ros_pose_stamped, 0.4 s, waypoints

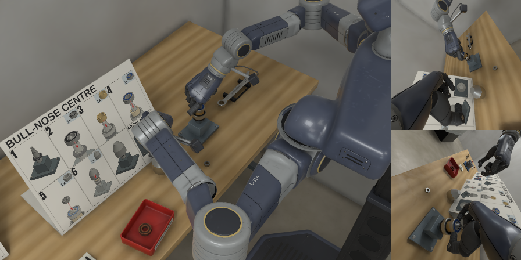R 482 52 101, 33 0 -95, 0 100 0, 18, tips 17 24 107, 17 69 107, 6 45 63, -10 42 56, -22 42 51. L 440 278 180, 26 5 -96, -41 91 -6, 21, tips 16 -21 107, 17 -71 108, 6 -44 74, -10 -40 66, -21 -39 59. Base. Camera -100 815 1077, 41 -53 -75, -79 -61 0
right_pose: {position: {x: 0.4821, y: 0.0515, z: 0.1014}, orientation: {x: 0.000, y: 0.986, z: 0.000, w: 0.165}}
right_gripper: {position: 0.0180}
right_thumb: {thumb_x: 0.0171, thumb_y: 0.0240, thumb_z: 0.1066}
right_index: {index_x: 0.0171, index_y: 0.0691, index_z: 0.1072}
right_middle: {middle_x: 0.0062, middle_y: 0.0447, middle_z: 0.0625}
right_ring: {ring_x: -0.0102, ring_y: 0.0423, ring_z: 0.0560}
right_little: {little_x: -0.0216, little_y: 0.0417, little_z: 0.0511}
left_pose: {position: {x: 0.4400, y: 0.2780, z: 0.1804}, orientation: {x: -0.214, y: 0.967, z: -0.003, w: 0.136}}
left_gripper: {position: 0.0211}
left_thumb: {thumb_x: 0.0164, thumb_y: -0.0212, thumb_z: 0.1068}
left_index: {index_x: 0.0167, index_y: -0.0712, index_z: 0.1082}
left_middle: {middle_x: 0.0064, middle_y: -0.0435, middle_z: 0.0738}
left_ring: {ring_x: -0.0099, ring_y: -0.0401, ring_z: 0.0662}
left_little: {little_x: -0.0210, little_y: -0.0388, little_z: 0.0593}
base: {forward: 0.0000, left: 0.0000, turn_left: 0.000}

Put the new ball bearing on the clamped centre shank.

right_pose: {position: {x: 0.4811, y: 0.0449, z: 0.1269}, orientation: {x: 0.015, y: 0.987, z: 0.012, w: 0.159}}
right_gripper: {position: 0.0256}
right_thumb: {thumb_x: 0.0161, thumb_y: 0.0179, thumb_z: 0.1067}
right_index: {index_x: 0.0161, index_y: 0.0752, index_z: 0.1073}
right_middle: {middle_x: 0.0062, middle_y: 0.0442, middle_z: 0.0645}
right_ring: {ring_x: -0.0103, ring_y: 0.0415, ring_z: 0.0569}
right_little: {little_x: -0.0214, little_y: 0.0411, little_z: 0.0521}
left_pose: {position: {x: 0.4129, y: 0.2178, z: 0.1223}, orientation: {x: -0.215, y: 0.974, z: -0.003, w: 0.073}}
left_gripper: {position: 0.0184}
left_thumb: {thumb_x: 0.0170, thumb_y: -0.0233, thumb_z: 0.1068}
left_index: {index_x: 0.0171, index_y: -0.0680, index_z: 0.1076}
left_middle: {middle_x: 0.0064, middle_y: -0.0435, middle_z: 0.0739}
left_ring: {ring_x: -0.0100, ring_y: -0.0401, ring_z: 0.0663}
left_little: {little_x: -0.0207, little_y: -0.0388, little_z: 0.0593}
base: {forward: 0.0000, left: 0.0001, turn_left: 0.000}
